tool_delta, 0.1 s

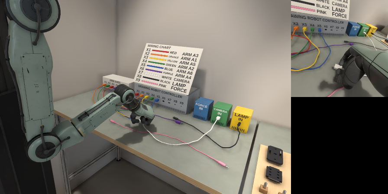R -7 473 851, -17 93 34, 94 4 35, 3, tips 22 40 128, 24 71 131, 8 53 77, -14 51 68. Base. Camera 493, 2 36 93, 100 -4 0

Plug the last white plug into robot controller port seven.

R518512475493500517497t501510495i502489494m500501498r500501498 B500500500
